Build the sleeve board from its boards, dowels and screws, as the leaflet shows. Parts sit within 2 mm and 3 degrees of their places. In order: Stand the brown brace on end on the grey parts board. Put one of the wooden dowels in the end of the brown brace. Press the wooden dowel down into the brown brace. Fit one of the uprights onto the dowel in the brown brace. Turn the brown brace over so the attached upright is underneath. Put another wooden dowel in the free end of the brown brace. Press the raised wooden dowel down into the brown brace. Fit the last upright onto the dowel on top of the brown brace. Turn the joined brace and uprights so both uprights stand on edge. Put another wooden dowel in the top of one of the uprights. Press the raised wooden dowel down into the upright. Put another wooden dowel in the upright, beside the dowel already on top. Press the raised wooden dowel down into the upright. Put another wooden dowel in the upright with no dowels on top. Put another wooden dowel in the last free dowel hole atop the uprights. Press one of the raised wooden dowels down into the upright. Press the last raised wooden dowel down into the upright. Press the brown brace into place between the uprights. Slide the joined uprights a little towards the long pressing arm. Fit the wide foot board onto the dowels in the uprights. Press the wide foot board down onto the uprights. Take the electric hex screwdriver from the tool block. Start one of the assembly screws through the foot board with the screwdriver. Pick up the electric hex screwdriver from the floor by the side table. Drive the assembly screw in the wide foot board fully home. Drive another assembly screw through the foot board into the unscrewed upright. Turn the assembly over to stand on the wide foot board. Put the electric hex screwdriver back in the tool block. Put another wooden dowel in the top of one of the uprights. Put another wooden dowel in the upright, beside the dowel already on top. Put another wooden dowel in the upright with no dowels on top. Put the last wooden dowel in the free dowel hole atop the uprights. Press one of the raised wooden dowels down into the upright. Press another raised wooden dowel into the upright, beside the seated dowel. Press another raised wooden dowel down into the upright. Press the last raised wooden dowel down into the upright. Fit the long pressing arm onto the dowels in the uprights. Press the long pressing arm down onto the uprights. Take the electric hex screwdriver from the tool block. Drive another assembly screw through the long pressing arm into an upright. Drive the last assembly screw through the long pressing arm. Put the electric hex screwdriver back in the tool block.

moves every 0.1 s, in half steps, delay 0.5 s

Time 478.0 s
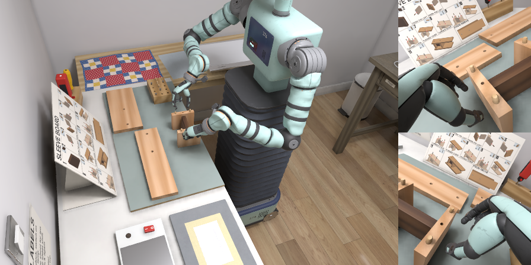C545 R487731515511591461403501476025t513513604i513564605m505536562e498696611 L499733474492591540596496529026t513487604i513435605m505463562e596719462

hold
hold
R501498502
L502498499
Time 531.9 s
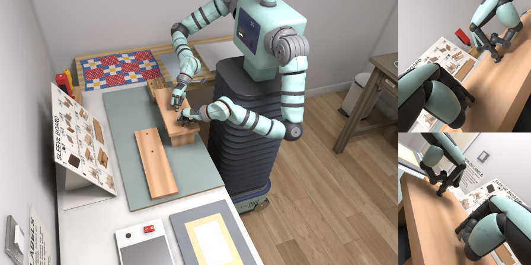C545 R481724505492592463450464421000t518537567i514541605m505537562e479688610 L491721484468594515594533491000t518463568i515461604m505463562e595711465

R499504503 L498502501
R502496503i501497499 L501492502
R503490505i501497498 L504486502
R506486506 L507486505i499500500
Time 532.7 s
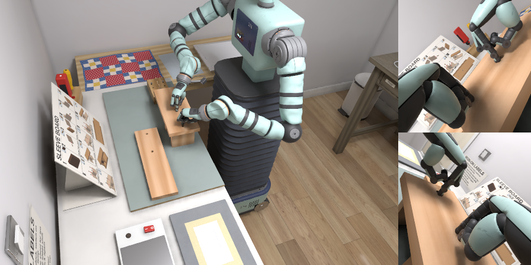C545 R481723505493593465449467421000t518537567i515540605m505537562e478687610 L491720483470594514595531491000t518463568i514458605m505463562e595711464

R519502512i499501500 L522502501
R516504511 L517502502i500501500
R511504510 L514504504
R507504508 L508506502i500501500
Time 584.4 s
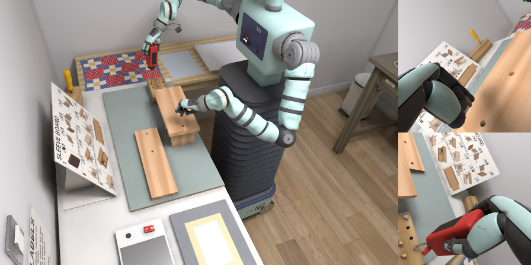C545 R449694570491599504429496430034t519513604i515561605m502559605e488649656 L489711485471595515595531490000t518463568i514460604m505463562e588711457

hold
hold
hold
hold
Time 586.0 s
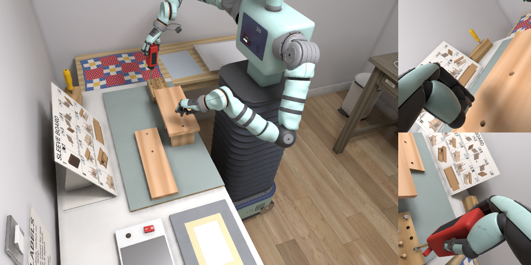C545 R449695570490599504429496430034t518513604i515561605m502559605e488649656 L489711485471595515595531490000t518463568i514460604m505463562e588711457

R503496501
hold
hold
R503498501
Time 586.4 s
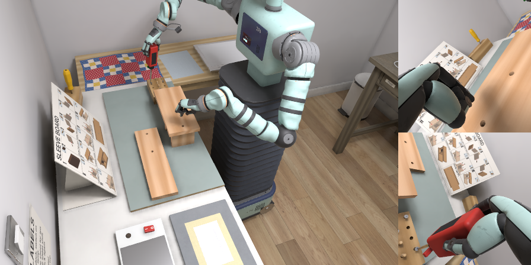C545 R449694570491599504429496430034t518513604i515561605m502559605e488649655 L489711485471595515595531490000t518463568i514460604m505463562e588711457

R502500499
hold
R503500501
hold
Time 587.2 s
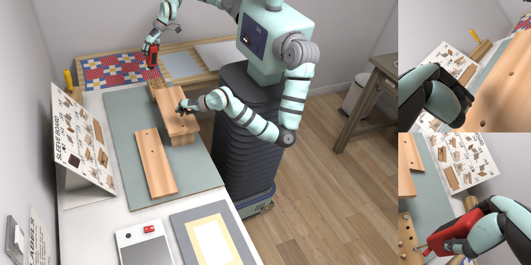C545 R449695570490599504429496430034t518513604i515561605m502559605e488649655 L489711485471595515595531490000t518463568i514460604m505463562e589711457

hold
R503500501
hold
hold
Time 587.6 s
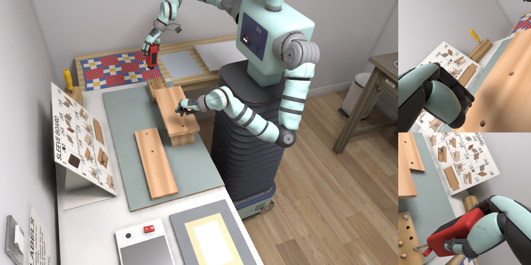C545 R449695570490599504429496430034t518513604i515561605m502559605e488649656 L489711485471595515595531490000t518463568i514460604m505463562e588711457

hold
R502500499
hold
hold
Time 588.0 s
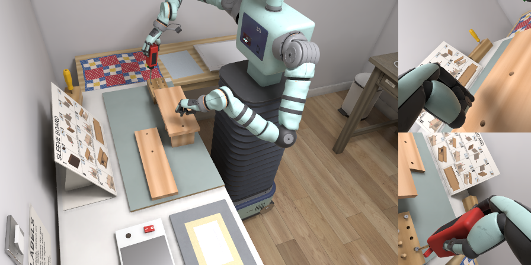C545 R449695570490599504429496430034t518513604i515561605m502559605e488649656 L489711485471595515595531490000t518463568i514460604m505463562e588711457

hold
hold
hold
R503496501
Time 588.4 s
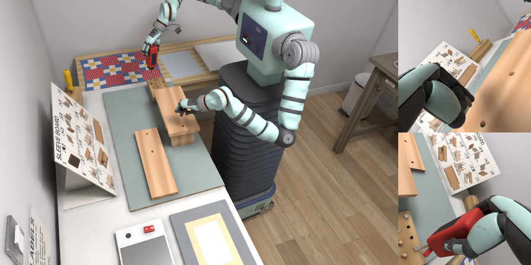C545 R448696570491599504429496430034t518513605i515561605m502559605e488650655 L489711485471595515595531490000t518463568i514460604m505463562e588711457

hold
hold
R502496499
hold
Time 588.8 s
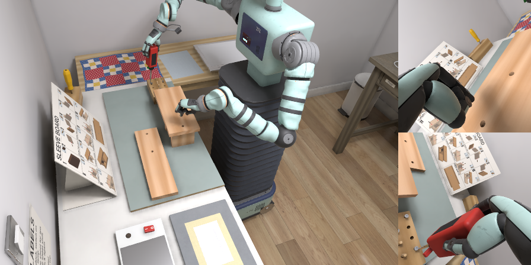C545 R449696570490599504429496430034t518513605i515561605m502559605e488650656 L489711485471595515595531490000t518463568i514460604m505463562e589711457

hold
R504496500
hold
R503496501
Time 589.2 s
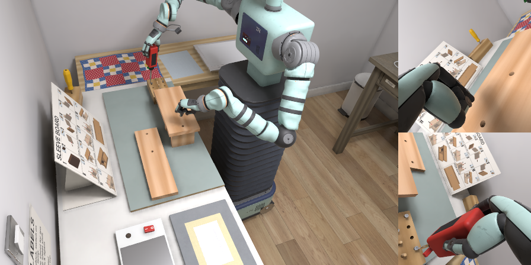C545 R448696570490599504429496430034t518513605i515561605m502559605e488650656 L489711485471595515595531490000t518463568i514460604m505463562e589711457

hold
R502496499
hold
R504496500
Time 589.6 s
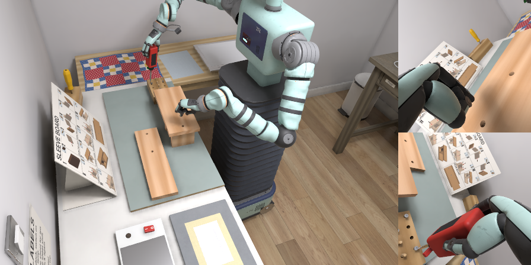C545 R448696570490599504429496430034t518513605i515561605m502559605e488650656 L489711485471595515595531490000t518463568i514460604m505463562e589711457

R504496500
hold
R502496499
hold
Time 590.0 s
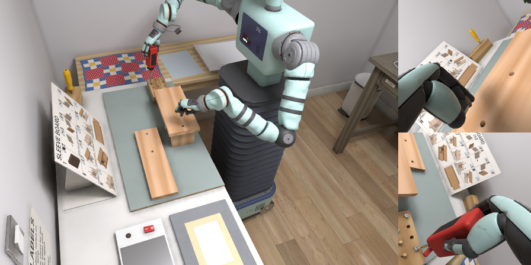C545 R448696571491599504429496430034t519513605i515561605m502559605e488650656 L489711485471595515595531490000t518463568i514460604m505463562e589711457

hold
R504496500
hold
hold
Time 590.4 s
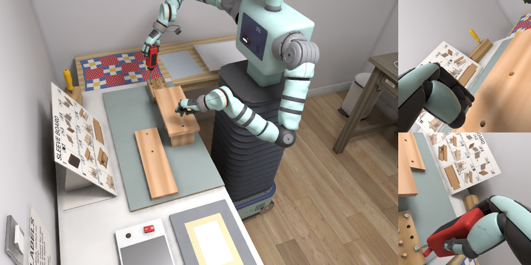C545 R448697571490599504429496430034t519513605i515561605m502559605e488650656 L489711485471595515595531490000t518463568i514460604m505463562e589711457

hold
hold
hold
R502494499
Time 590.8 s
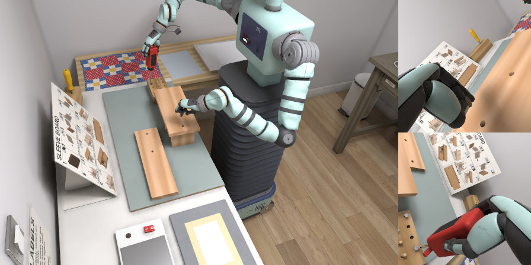C545 R448697570490599504429496430034t519513605i515561605m502559605e488650656 L489711485471595515595531490000t518463568i514460604m505463562e589711457

hold
hold
R504494500
hold
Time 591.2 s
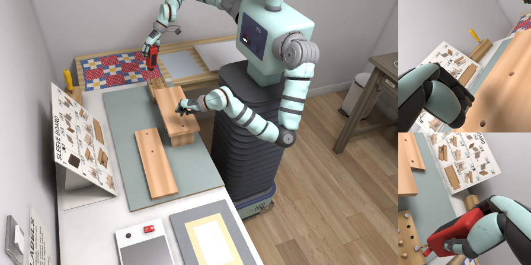C545 R448697571490599504429496430034t519513605i515561605m502559605e488650656 L489711485471595515595531490000t518463568i514460604m505463562e589711457

hold
hold
hold
hold
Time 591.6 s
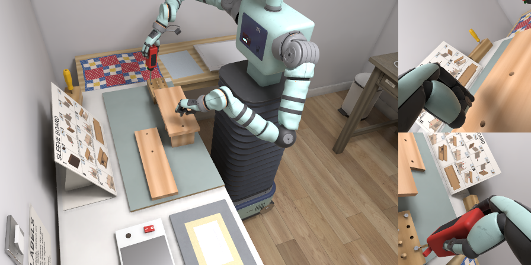C545 R448697570491599504429496430034t519513605i515561605m502559605e488650656 L489711485471595515595531490000t518463568i514460604m505463562e589711457

hold
hold
hold
hold
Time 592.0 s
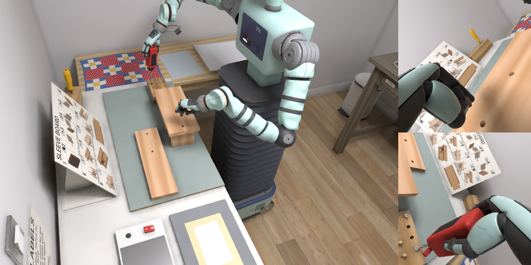C545 R448697570490599504429496430034t519513605i515561605m502559605e488650656 L489711485471595515595531490000t518463568i514460604m505463562e589711457

hold
hold
R504492500
R504490500
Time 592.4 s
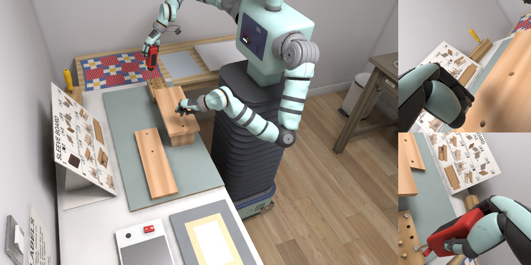C545 R448697570490599504429496430034t519513605i515561605m502559605e488650656 L489711485471595515595531490000t518463568i514460604m505463562e589711457

R503490501
R502490499
R503490498
R504492500
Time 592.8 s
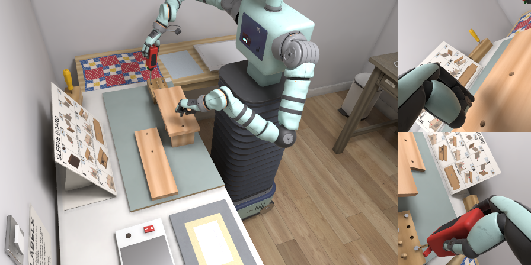C545 R448696570490599504429496430034t519513605i515561605m502559605e488650656 L489711485471595515595531490000t518463568i514460604m505463562e589711457

R503492501
R504492500
R504490500
hold
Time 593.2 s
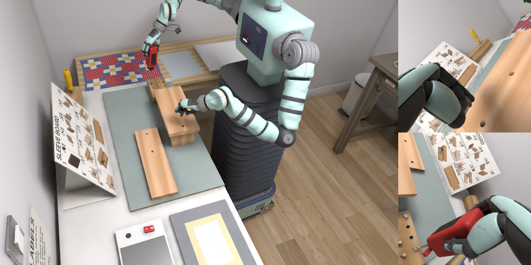C545 R448695570490599504429496430034t519513605i515561605m502559605e488649656 L489711485471595515595531490000t518463568i514460604m505463562e589711457

R503492498
R503490498
R503490501
R503490501
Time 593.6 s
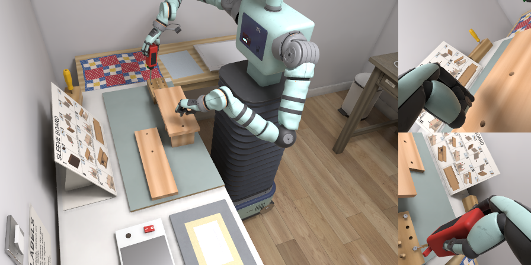C545 R448695570490599504429496430034t519513605i515561605m502559605e488649656 L489711485471595515595531490000t518463568i514460604m505463562e589711457

hold
R504492500
R504490500
R503490498
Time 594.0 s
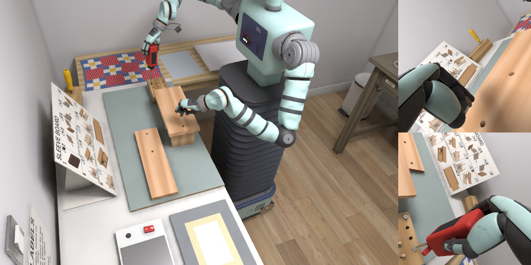C545 R448694570491600504429496430034t519513604i515561605m502559605e488648656 L489711485471595515595531490000t518463568i514460604m505463562e589711457

R503492498
R504492500
R504490500
hold
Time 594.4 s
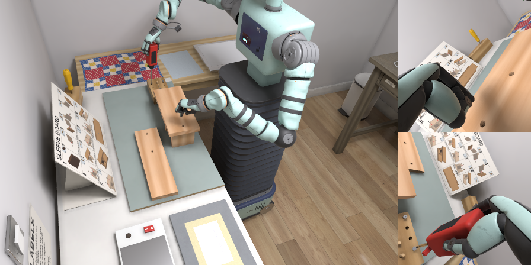C545 R448693571491599504429496430034t519513604i515561605m502559605e488648656 L489711485471595515595531490000t518463568i514460604m505463562e589711457

R503492501
R503492501
hold
hold
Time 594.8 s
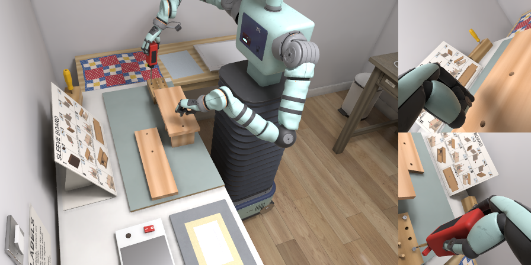C545 R449692570491599504429496430034t519513604i515561605m502559605e488647656 L489711485471595515595531490000t518463568i514460604m505463562e589711457

hold
hold
hold
hold
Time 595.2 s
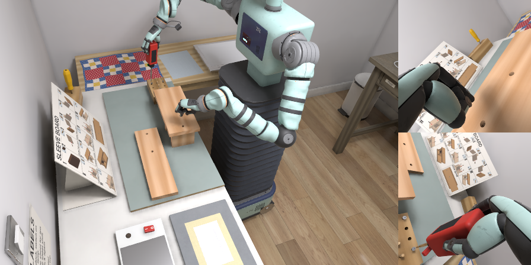C545 R449691570491600504429496430034t519513604i515561605m502559605e488647656 L489711485471595515595531490000t518463568i514460604m505463562e589711457

hold
hold
hold
hold
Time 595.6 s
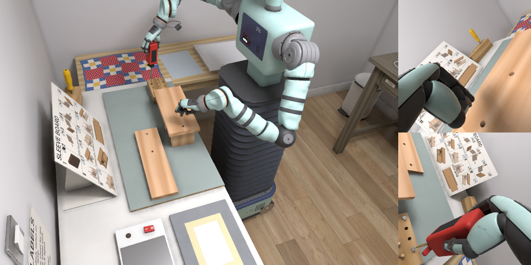C545 R449691570491599504429496430034t519513604i515561605m502559605e488647656 L489711485471595515595531490000t518463568i514460604m505463562e589711457

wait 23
R504492500
R504490500
R502488499
R502488499
R504488500
R504488500
R503488498
R503488498
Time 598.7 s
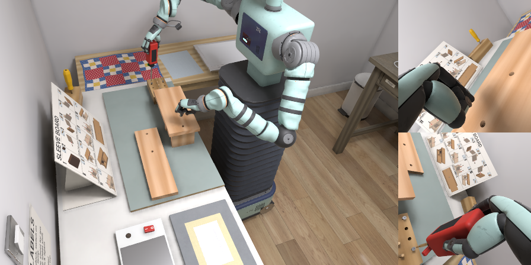C545 R449690570491599504428496430034t519513604i515561605m502559605e488647656 L489711485471595515595531490000t518463568i514460604m505463562e589711457

R504488500
R504486500
R503486498
R502488499
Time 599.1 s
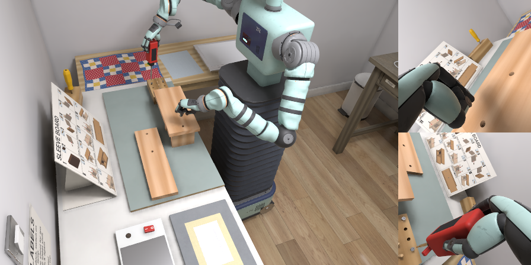C545 R449689570491599504429496430034t519513604i515561605m502559605e488646656 L489711485471595515595531490000t518463568i514460604m505463562e589711457

R503488501
hold
hold
hold
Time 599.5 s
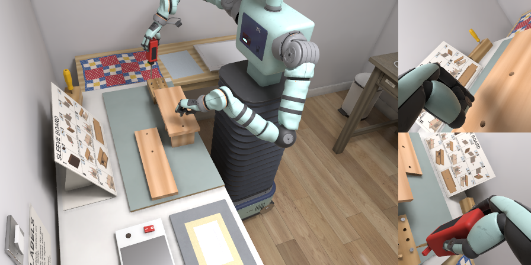C545 R449687570491600504429496430034t519513604i515561605m502559605e488645655 L489711485471595515595531490000t518463568i514460604m505463562e589711457

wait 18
R503496498
R503500498
R503502501
R503502501
R504502500
R504502500
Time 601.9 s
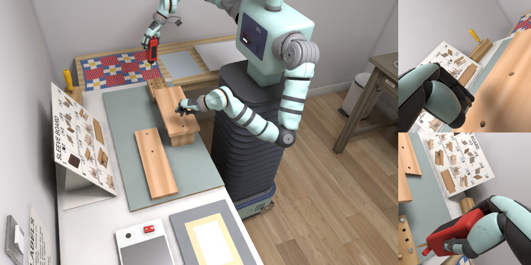C545 R449686570491599504429496430034t519513604i515561605m502559605e488645655 L489711485471595515595531490000t518463568i514460604m505463562e589711457

R502502499
R502502499
R504502500
R504502500
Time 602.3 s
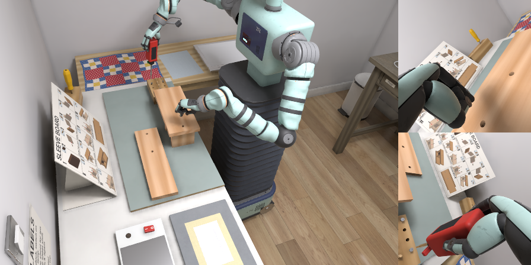C545 R449688570491599504429496430034t519513604i515561605m502559605e488645656 L489711485471595515595531490000t518463568i514460604m505463562e589711457

R503502501
R503502501
R504502500
R503502501
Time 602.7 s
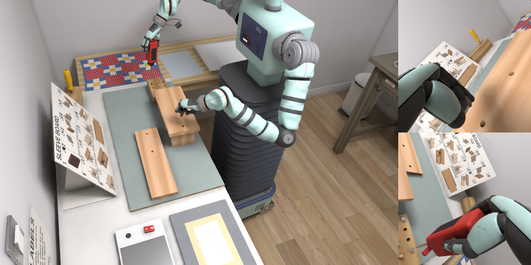C545 R449690570491600504429496430034t519513604i515561605m502559605e488646656 L489711485471595515595531490000t518463568i514460604m505463562e589711457

R502502499
R502502499
R503502501
R504502500
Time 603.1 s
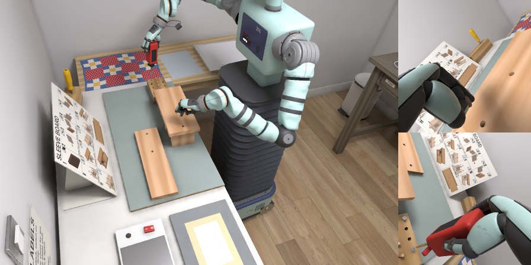C545 R449691570491600504429496430034t519513604i515561605m502559605e488647656 L489711485471595515595531490000t518463568i514460604m505463562e589711457

R503500498
R502500499
R503502501
R504502500
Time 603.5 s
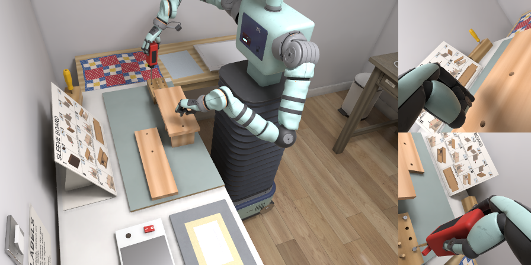C545 R449693570491600504428496430034t519513604i515561605m502559605e488648656 L489711485471595515595531490000t518463568i514460604m505463562e589711457

R504502500
R503506501
hold
hold
